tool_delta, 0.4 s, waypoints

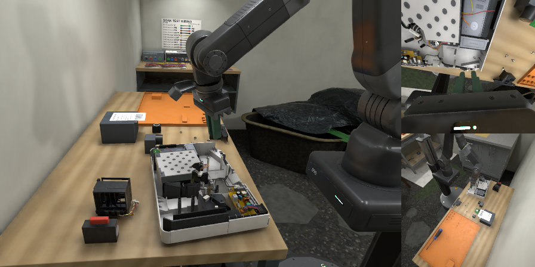R 51 267 605, 18 97 17, -48 -6 88, 14. Camera 379, 2 41 91, 100 -5 0

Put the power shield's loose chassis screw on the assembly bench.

R557442497513510527500
